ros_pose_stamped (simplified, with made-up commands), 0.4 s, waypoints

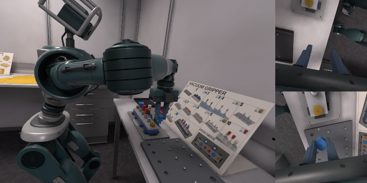R 415 -275 121, 0 -1 -100, 100 2 0, 23. L 351 135 175, 0 0 -100, -100 0 0, 46. Base. Camera 149 -727 345, 31 92 -24, 95 -29 10
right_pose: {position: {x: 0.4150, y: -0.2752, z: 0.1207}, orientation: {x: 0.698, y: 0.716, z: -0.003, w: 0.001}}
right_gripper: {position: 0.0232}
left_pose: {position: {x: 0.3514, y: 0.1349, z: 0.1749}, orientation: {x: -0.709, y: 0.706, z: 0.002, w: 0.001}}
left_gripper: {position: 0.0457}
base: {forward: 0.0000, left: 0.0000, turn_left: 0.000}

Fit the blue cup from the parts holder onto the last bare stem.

right_pose: {position: {x: 0.4195, y: -0.1761, z: 0.1185}, orientation: {x: 0.698, y: 0.716, z: 0.000, w: -0.001}}
right_gripper: {position: 0.0188}
left_pose: {position: {x: 0.3493, y: 0.1401, z: 0.1737}, orientation: {x: -0.709, y: 0.706, z: 0.005, w: 0.001}}
base: {forward: 0.0001, left: -0.0001, turn_left: 0.000}
